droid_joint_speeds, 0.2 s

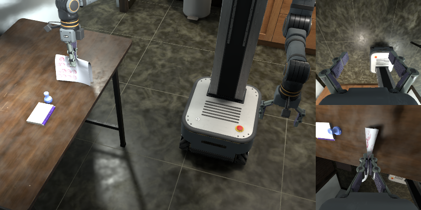R joints 25 49 61 50 -83 63, 527 -574 89, 23 2 -97, -97 -8 -23, 1. L joints 22 0 81 0 -103 0, 532 216 22, 0 0 -100, 0 -100 0, 106. Torso joints 702. Camera 1421 52 939, -66 -21 -72, -30 95 0

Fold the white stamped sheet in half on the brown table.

[-0.52, 0.19, 0.23, 0.63, 0.89, -0.01, 1.00, 0.00, 0.00, 0.00, 0.00, 0.00, 0.00, 0.00, 0.000]
